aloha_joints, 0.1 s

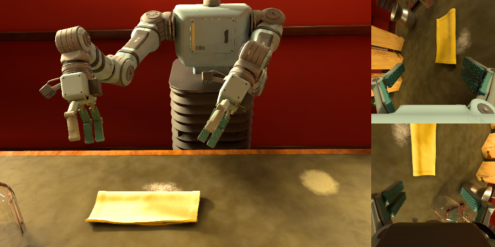R joints 67 17 61 22 -99 -98, 627 -306 934, 52 15 -84, 85 2 52, 120. L joints 56 -20 72 11 -85 95, 617 -38 936, 58 -51 -64, -75 -2 -66, 120. Torso joints 216. Camera 1215 -63 1271, -89 -3 -45, -2 100 -2
[0.979, -0.345, 1.260, 0.198, -1.476, 1.662, 1.00, 1.169, 0.300, 1.066, 0.393, -1.724, -1.715, 1.00, 0.216]

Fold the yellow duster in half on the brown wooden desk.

[0.980, -0.341, 1.348, 0.201, -1.593, 1.691, 1.00, 1.188, 0.334, 1.096, 0.418, -1.807, -1.708, 1.00, 0.216]
